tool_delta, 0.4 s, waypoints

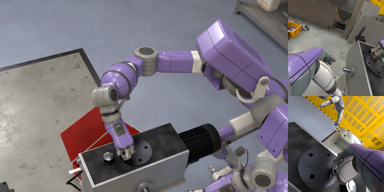R -24 1049 759, -1 100 0, 53 1 -85, 8, tips 16 36 124, 24 60 125, 6 57 125, -10 43 56. L 223 1014 628, -38 67 64, 68 -27 68, 96, tips 15 12 123, 21 -106 124, 4 -106 125, -13 -107 122. Camera 1690, 3 71 70, 100 -4 0

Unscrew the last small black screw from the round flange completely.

R500501500500500548506t500497500i500504500m500504500r500499502 L500500500500500500500
